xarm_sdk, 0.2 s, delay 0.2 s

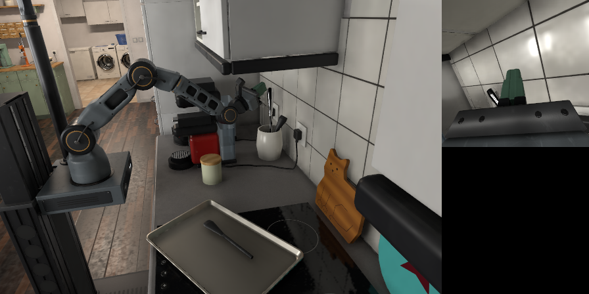R 752 68 335, 85 32 42, 40 -91 -12, 0. Camera 399 -1062 619, 14 90 -41, 98 -18 -6
arm.set_servo_cartesian([751.9, 67.6, 334.9, -15.9, -64.1, -142.1])
arm.set_gripper_position(0)

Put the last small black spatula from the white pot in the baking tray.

arm.set_servo_cartesian([773.8, 79.1, 303.1, -28.4, -73.4, -132.3])
arm.set_gripper_position(362)
